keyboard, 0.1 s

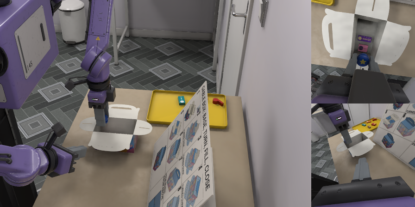R -203 696 724, 46 50 73, 85 0 -53, 0. L -170 731 916, 0 100 -1, -13 -1 -99, 35. Base. Camera 837, 0 59 81, 100 0 0

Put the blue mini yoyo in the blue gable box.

L> f11 x2
